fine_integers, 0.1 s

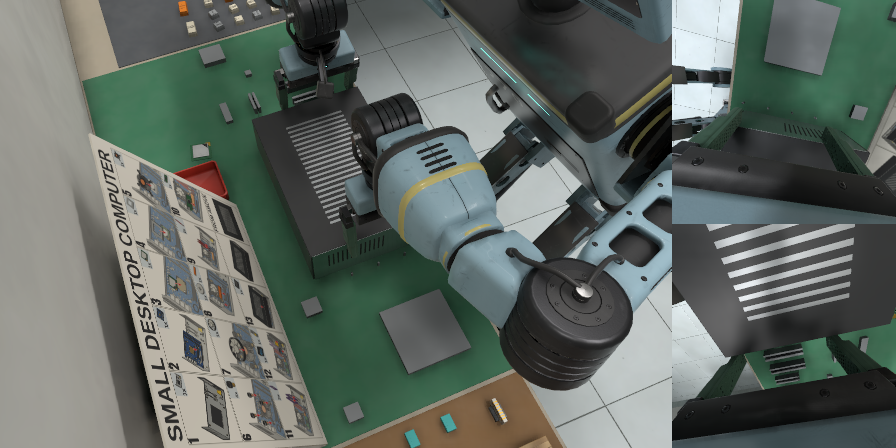R 353 -248 882, -3 -17 -99, 99 -14 0, 110. L 395 55 882, 2 17 -99, 99 -14 0, 110. Base. Camera 668 400 1641, -24 -45 -86, -87 50 -2
35273,-24787,88220,22862,19817,-1974,10995,39528,5490,88230,-22821,-19801,-1915,10998,0,0,0

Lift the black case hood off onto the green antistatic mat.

35460,-23808,88975,22998,19941,-1643,11000,39491,4492,88984,-22996,-19955,-1629,11000,8,6,0
